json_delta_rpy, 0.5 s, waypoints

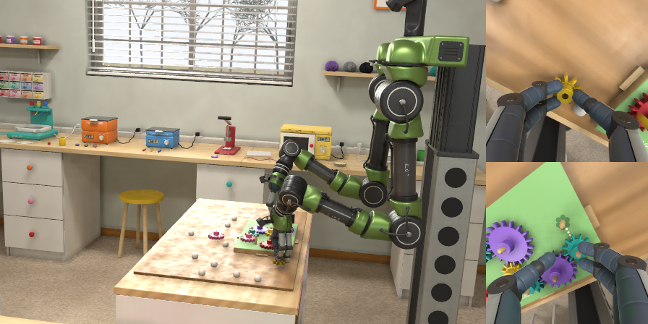R 441 -170 841, 0 0 -100, -43 -90 0, 28, tips 0 -23 146, 12 22 146, -12 22 147. L 391 181 808, 0 0 -100, 49 -87 0, 12, tips 0 15 145, 12 -14 147, -12 -14 146. Base. Camera 255 1837 1434, 16 -97 -20, -98 -17 4

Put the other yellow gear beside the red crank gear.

{"right": {"position": {"x": 100.1, "y": 67.7, "z": 20.0}, "rotation": {"roll": 0.0, "pitch": 0.2, "yaw": 0.2}, "thumb": {"thumb_x": 0.0, "thumb_y": -0.2, "thumb_z": 0.0}, "index": {"index_x": 0.0, "index_y": -0.3, "index_z": 0.0}, "middle": {"middle_x": 0.0, "middle_y": 0.6, "middle_z": -0.1}}, "left": {"position": {"x": 67.7, "y": -100.1, "z": 50.0}, "rotation": {"roll": -0.3, "pitch": 0.2, "yaw": -15.2}, "grip": 0.00, "thumb": {"thumb_x": 0.0, "thumb_y": -6.1, "thumb_z": -2.5}, "index": {"index_x": 0.0, "index_y": 5.4, "index_z": -1.9}, "middle": {"middle_x": 0.0, "middle_y": 5.4, "middle_z": -2.0}}, "base": {"forward": 0.2, "left": -0.2, "turn_left": 0.0}}
